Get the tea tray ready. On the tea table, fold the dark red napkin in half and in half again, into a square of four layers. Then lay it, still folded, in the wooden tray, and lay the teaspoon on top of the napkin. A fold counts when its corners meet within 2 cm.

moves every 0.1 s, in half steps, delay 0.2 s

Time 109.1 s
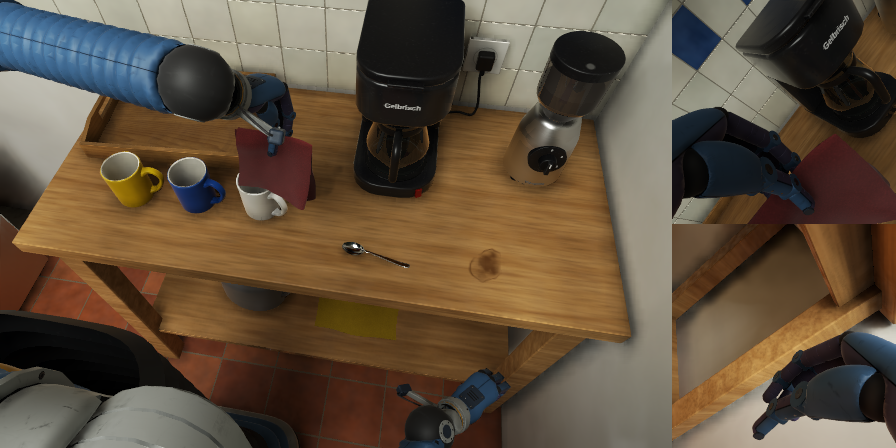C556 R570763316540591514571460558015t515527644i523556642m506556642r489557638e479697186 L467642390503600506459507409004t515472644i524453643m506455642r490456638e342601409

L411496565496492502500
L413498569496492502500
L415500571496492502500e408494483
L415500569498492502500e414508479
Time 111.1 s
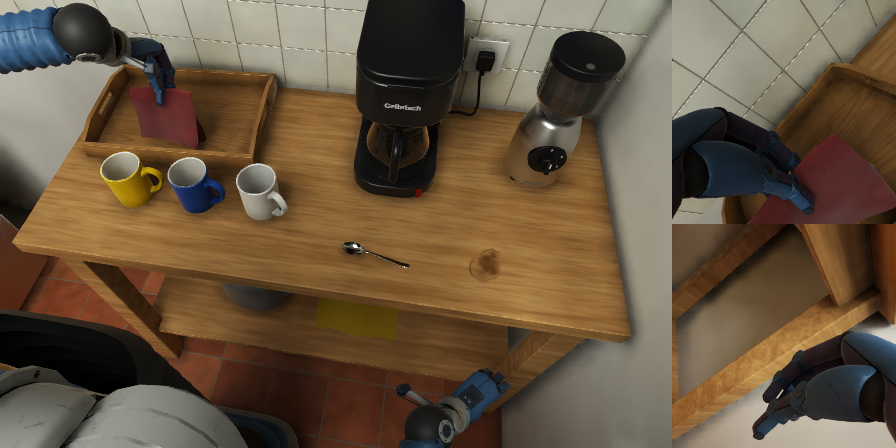C556 R570763316540591514571460558015t515527644i523556642m506556642r489557638e480697186 L404666446500600501475501403004t515472644i524453643m506455642r490456638e278612391

hold
hold
L502498496
hold
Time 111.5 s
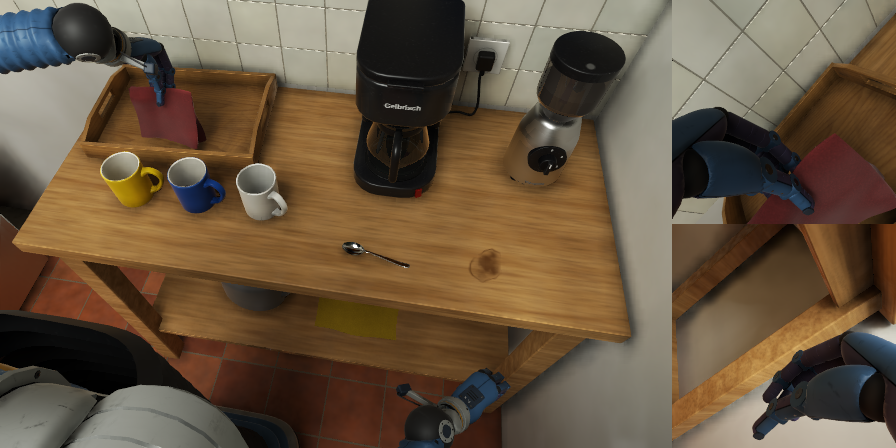C556 R570763316540591514571460558015t515527644i523556642m506556642r489557638e480697186 L404666446500600501475501403004t515472644i524453643m506455642r490456638e278612391

hold
L500496498
hold
hold
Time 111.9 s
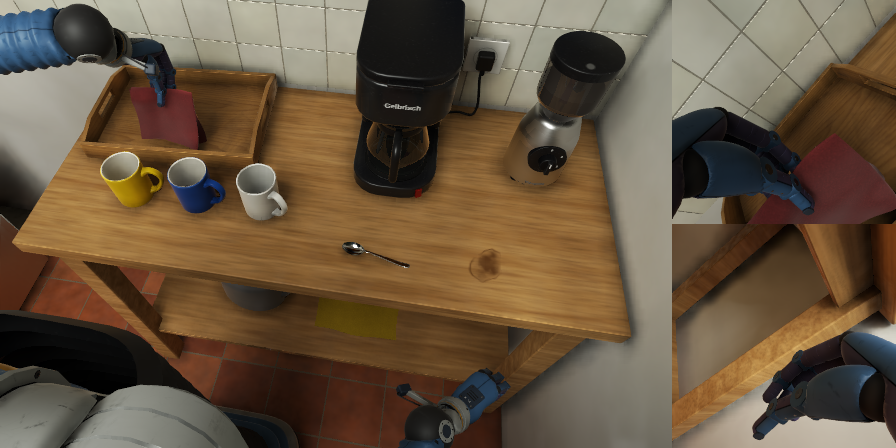C556 R570763316540591514571460558015t515527644i523556642m506556642r489557638e480697186 L404666446500600501475501403004t515472644i524453643m506455642r490456638e278613392

hold
hold
L502500508498500498500
L504506518
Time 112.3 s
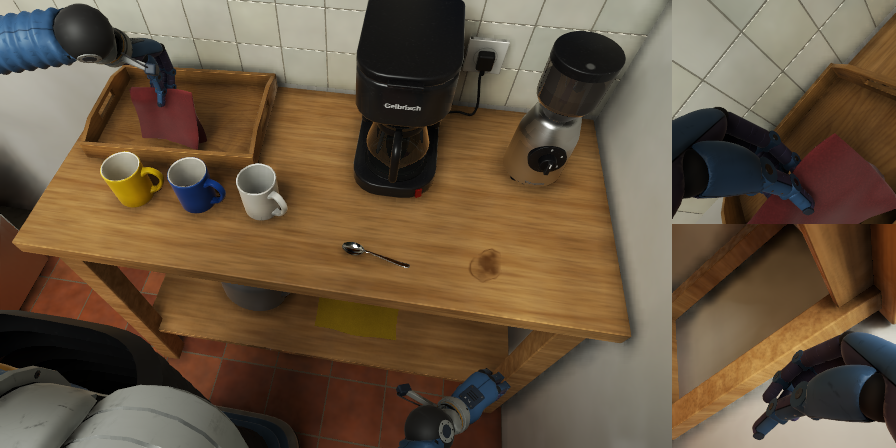C556 R570763316540591514571460558015t515527644i523556642m506556642r489557638e480697186 L404666446500600501475501403004t515472644i524453643m506455642r490456638e278613392

L508516532
L510524542498500500500
L512530548496498500500
L512534548496498502500e532510514
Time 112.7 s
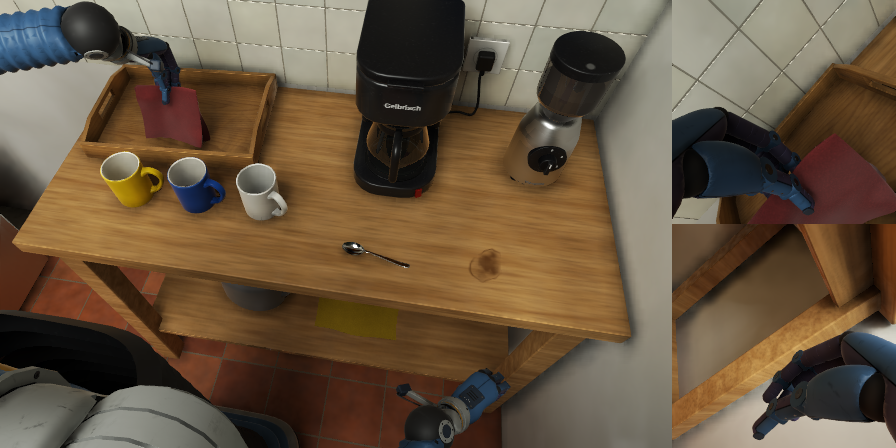C556 R570763316540591514571460558015t515527644i523556642m506556642r489557638e480697186 L406669451500600500475500403004t515472644i524453643m506455642r490456638e280614392

L512536544496500502500e530510512
L510538540494500502500e532512512
L508538538492500502500
L508540534492500502500
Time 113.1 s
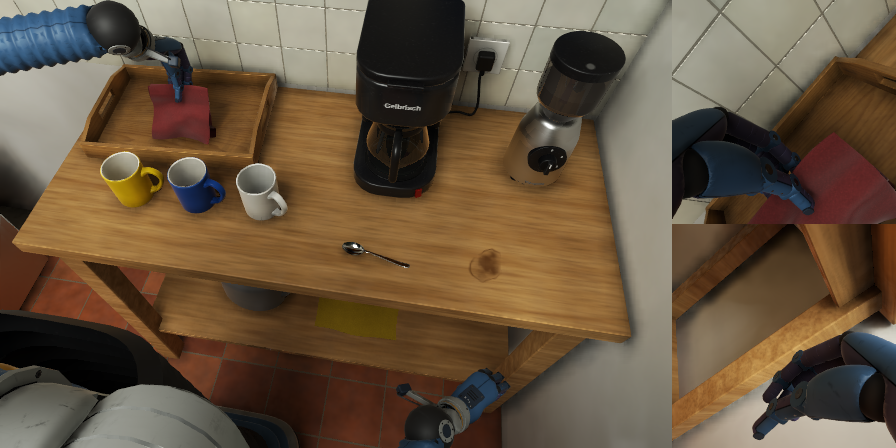C556 R570763316540591514571460558015t515527644i523556642m506556642r489557638e480697186 L408677461499600496475496403004t515472644i524453643m506455642r490456638e286616395

L508538532492500502500
L508538530492500502500
L506534530492500502500
L506532526492500502500
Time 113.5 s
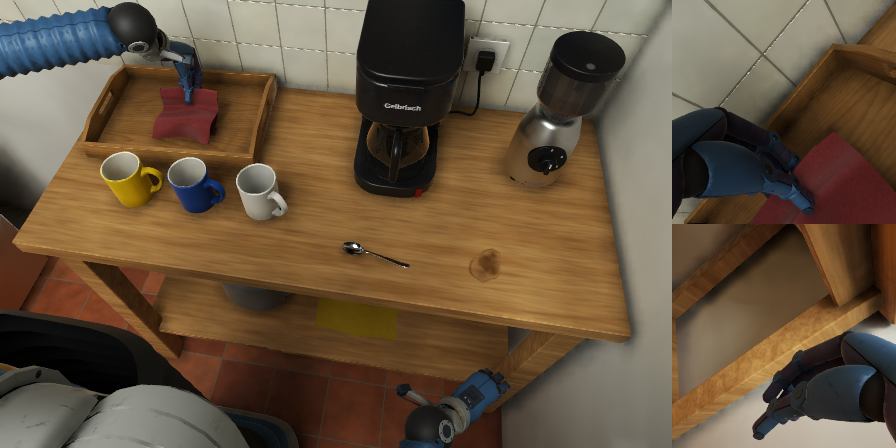C556 R570763316540591514571460558015t515527644i523556642m506556642r489557638e480697186 L410686468497599489475489404004t515472644i524453643m506455642r490456638e293619397

L504526522494500502500
L504522516494500500500e524506506
L502516512496500500500
L500508506
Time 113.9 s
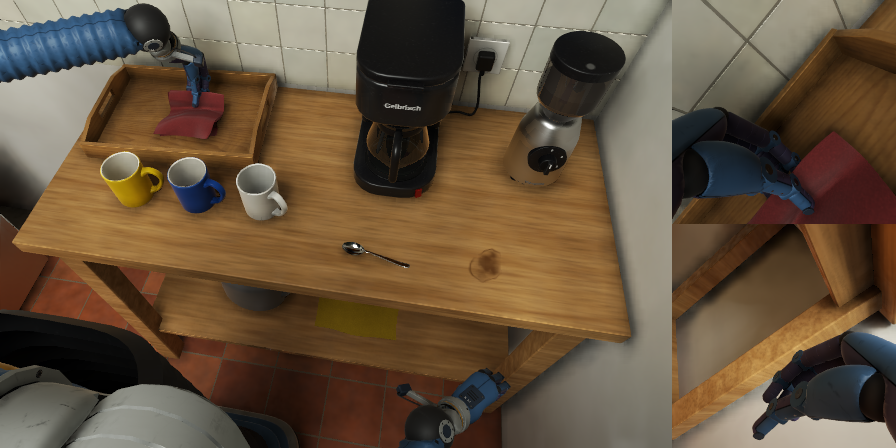C556 R570763316540591514571460558015t515527644i523556642m506556642r489557638e480697186 L411693473496598483476482405004t515472644i524453643m506455642r490456638e299622399

L500502502
L500498500500500500500
hold
hold
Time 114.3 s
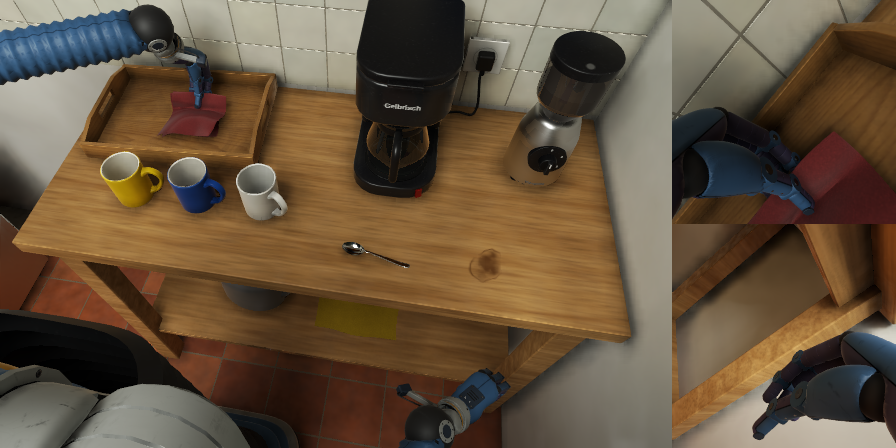C556 R570763316540591514571460558015t515527644i523556642m506556642r489557638e479697186 L412695474496598481476481405004t515472644i524453643m506454642r490456638e302623399

L498496498
hold
hold
L496496498
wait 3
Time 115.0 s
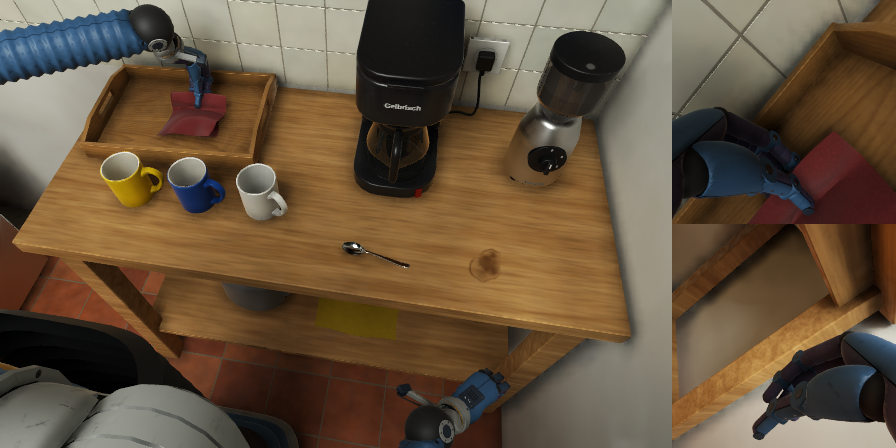C556 R570763316540591514571460558015t515527644i523556642m506556642r489557638e479697186 L412695474496598481476481405004t515472644i524453643m506454642r490456638e302623399

L500500502
L502504508498500500500
L502506512498500502500
L502508514498500502500
L502506516498500502500
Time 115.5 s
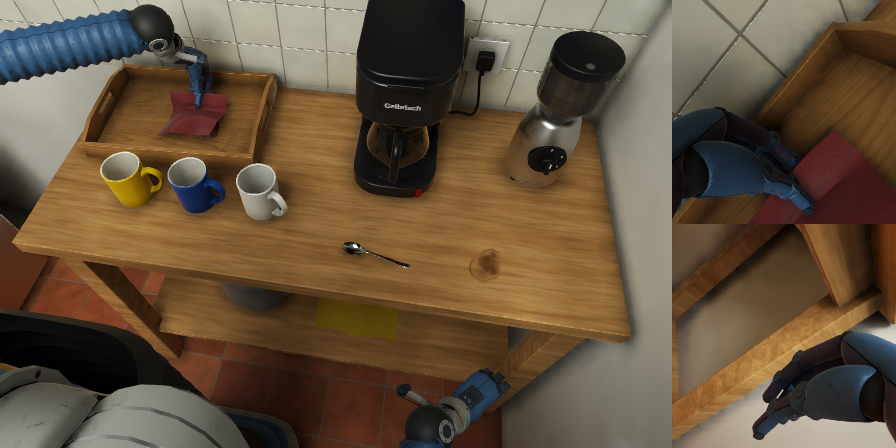C556 R570763316540591514571460558015t515527644i523556642m506556642r489557638e479697186 L412695475496598481475480405004t515472644i524453643m506454642r490456638e303623399

L502506518498500500500r500503498
L504504514498500500500
L502504510
L500502506i497510495
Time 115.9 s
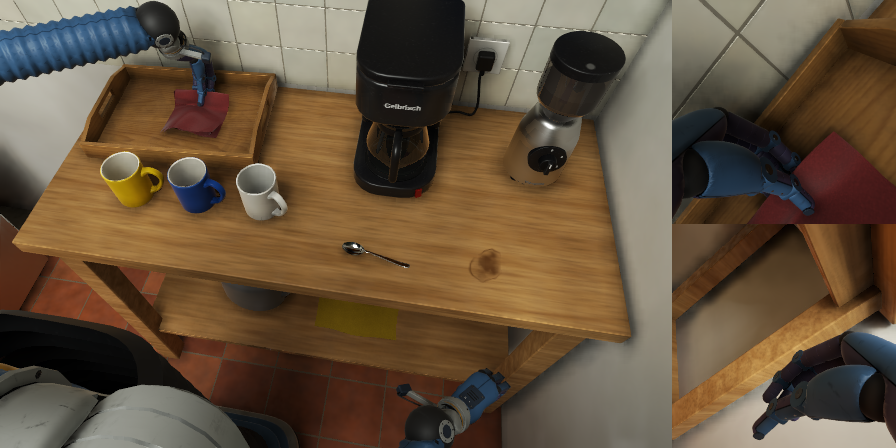C556 R570763316540591514571460558015t515527644i523556642m506556642r489557638e479697186 L413697479495598479476478406004t515473644i524453643m506454642r490455638e307623400

hold
hold
hold
L498496498500500500500
